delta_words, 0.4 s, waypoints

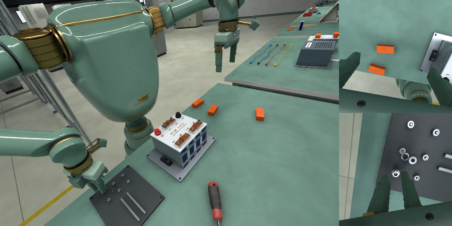R -310 456 273, 0 100 0, 97 0 -23, 20. L 199 220 620, 0 100 0, -67 0 -74, 110. Base. Camera 504, -9 57 82, 99 15 0

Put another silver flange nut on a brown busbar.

R right 2 down 15 away 1 tipaway 0 L right 0
